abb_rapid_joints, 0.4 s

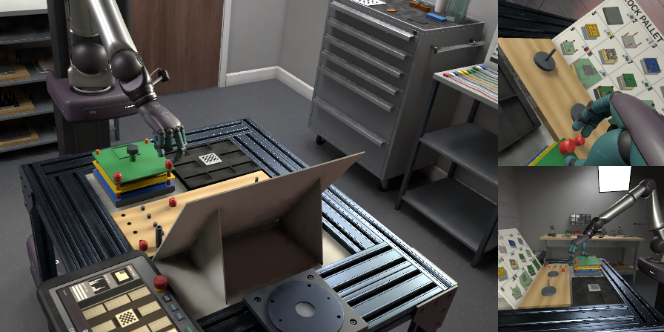R joints 18 21 17 106 37 17 -63, 583 28 957, 13 -4 -99, 90 43 10, 31, tips 15 23 125, 24 70 125, 7 69 125, -10 40 66, -21 39 59. Torso joints 615. Base. Camera 1597 -443 1643, -69 49 -53, 53 84 9
MoveAbsJ [18.5,20.5,17.3,106.3,36.6,17.4,-63.2], vmax, fine, tool0;
g_MoveTo 31.4;
Set_thumb [15.0,23.3,124.5];
Set_index [23.7,70.0,125.4];
Set_middle [6.5,69.4,125.1];
Set_ring [-10.2,40.4,65.7];
Set_little [-21.0,39.3,59.3];
Set_torso [614.8];
Set_base [0.0,0.0,0.0];

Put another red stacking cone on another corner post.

MoveAbsJ [17.7,19.8,16.4,105.8,35.7,18.6,-61.9], vmax, fine, tool0;
g_MoveTo 30.7;
Set_thumb [14.9,23.2,124.5];
Set_index [23.3,70.2,125.6];
Set_middle [6.5,69.5,125.1];
Set_ring [-10.1,40.5,65.6];
Set_little [-21.2,39.5,59.7];
